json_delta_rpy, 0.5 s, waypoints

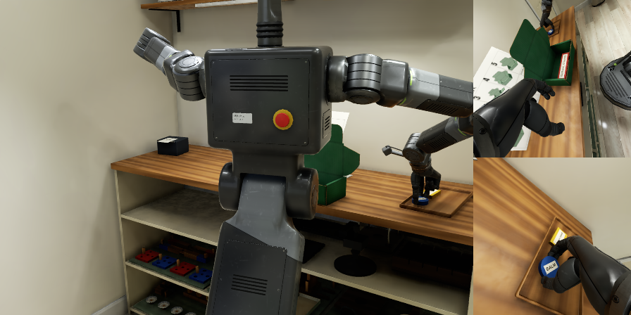R 452 -372 842, 0 0 -100, 94 -33 0, 44, tips 15 16 124, 24 75 125, 6 77 125, -10 40 61, -21 40 55. L 431 238 996, -3 10 -99, -26 96 10, 62, tips 15 -8 125, 24 -86 126, 6 -86 125, -10 -41 66, -21 -39 60. Base. Camera -1100 -349 1367, 90 37 -25, 37 -93 -3

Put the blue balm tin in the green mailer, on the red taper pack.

{"right": {"position": {"x": -17.7, "y": 24.0, "z": 45.3}, "rotation": {"roll": -0.5, "pitch": -1.7, "yaw": 0.0}, "grip": 0.31, "thumb": {"thumb_x": 0.6, "thumb_y": 17.9, "thumb_z": -2.9}, "index": {"index_x": -1.0, "index_y": -9.4, "index_z": -1.4}, "middle": {"middle_x": 0.0, "middle_y": -9.7, "middle_z": -2.4}, "ring": {"ring_x": 0.0, "ring_y": 0.9, "ring_z": -3.8}, "little": {"little_x": -0.2, "little_y": 0.7, "little_z": -2.7}}, "left": {"position": {"x": 0.1, "y": 0.0, "z": -0.1}, "thumb": {"thumb_x": 0.0, "thumb_y": 0.3, "thumb_z": 0.0}, "index": {"index_x": 0.4, "index_y": 0.6, "index_z": 0.1}, "middle": {"middle_x": 0.0, "middle_y": -0.2, "middle_z": 0.0}, "little": {"little_x": 0.5, "little_y": 0.0, "little_z": -0.8}}, "base": {"forward": 0.1, "left": 0.1, "turn_left": 0.0}}
